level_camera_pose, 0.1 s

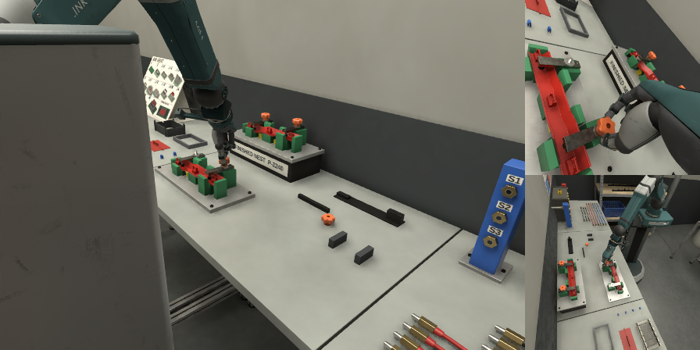R -98 355 884, 0 100 0, 28 0 96, 11, tips 9 29 124, 21 66 125, 7 43 72. Base. Camera 445, 1 42 91, 100 -3 0
R476589471500600500528500596011t500500500i500500500m500500500 B500500500

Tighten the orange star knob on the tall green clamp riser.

R476589471500600500528500596000t508507498i495493498
